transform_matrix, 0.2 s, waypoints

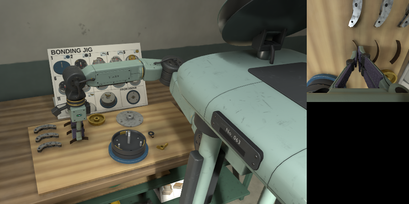R 598 345 36, 0 0 -100, 100 5 0, 2. Base. Camera -271 462 726, 77 -37 -52, -39 -92 8
matrix: -0.046 0.999 0.000 0.598 0.999 0.046 -0.003 0.345 -0.003 0.000 -1.000 0.036; gripper: 0.002
base: 0.000 0.000 0.000

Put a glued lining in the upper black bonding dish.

matrix: -0.046 0.999 0.000 0.598 0.999 0.046 -0.003 0.345 -0.003 0.000 -1.000 0.040; gripper: 0.001
